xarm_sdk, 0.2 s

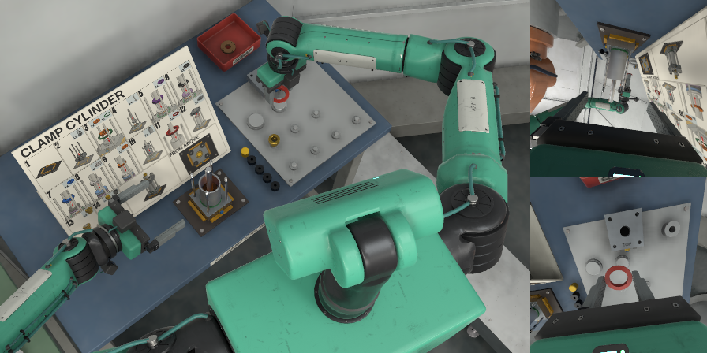R 633 -237 83, 1 0 -100, 22 -98 0, 49. L 464 133 138, 26 -94 -21, 96 26 0, 110. Base. Camera -90 230 1436, 36 -22 -91, -46 -89 4
right.set_servo_cartesian([633.2, -237.0, 83.4, -179.9, -0.4, 12.6])
right.set_gripper_position(382)
left.set_servo_cartesian([463.9, 133.4, 137.7, -179.5, 78.1, 105.7])
left.set_gripper_position(846)
base.move(0.0, 0.0, 0.0)

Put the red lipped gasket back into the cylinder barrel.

right.set_servo_cartesian([623.1, -222.9, 105.5, -179.7, 0.2, 19.1])
right.set_gripper_position(365)
left.set_servo_cartesian([464.0, 133.7, 137.6, -179.5, 78.1, 105.7])
base.move(0.0, 0.2, 0.0)
